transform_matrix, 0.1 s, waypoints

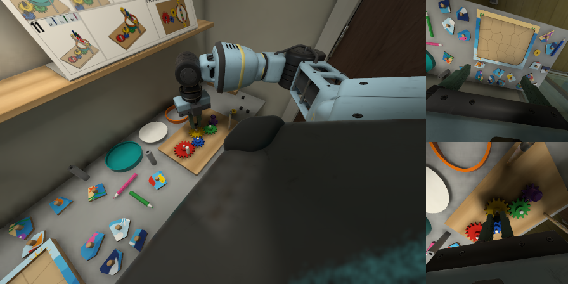R 471 -361 828, -1 -1 -100, -50 -87 1, 15. L 490 249 1004, 0 0 -100, 0 100 0, 110. Base. Head -55 52. Camera 178 -62 1241, 36 -51 -78, -82 -58 0
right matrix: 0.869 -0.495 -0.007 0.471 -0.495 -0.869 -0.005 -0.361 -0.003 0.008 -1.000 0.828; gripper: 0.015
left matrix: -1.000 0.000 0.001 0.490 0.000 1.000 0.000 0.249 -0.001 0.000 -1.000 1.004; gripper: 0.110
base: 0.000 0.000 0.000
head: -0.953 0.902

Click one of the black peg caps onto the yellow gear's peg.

right matrix: 0.865 -0.502 -0.010 0.471 -0.502 -0.865 -0.001 -0.361 -0.008 0.005 -1.000 0.828; gripper: 0.000
left matrix: -1.000 0.000 0.000 0.490 0.000 1.000 0.000 0.249 0.000 0.000 -1.000 1.004
base: 0.001 0.000 0.000
head: -0.950 0.900
